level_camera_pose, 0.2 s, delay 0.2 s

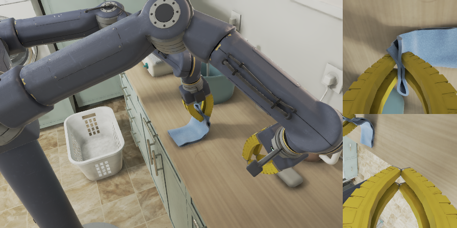R 165 549 486, -30 82 48, 44 57 -70, 0. L 66 659 798, 21 97 8, -91 23 -34, 3. Camera 740, -5 63 78, 100 7 0
R541637371470582548544557430000 L516665450521597508409523466003

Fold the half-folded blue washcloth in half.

R541637371470583548544556430001 L507664447542589516416545469002
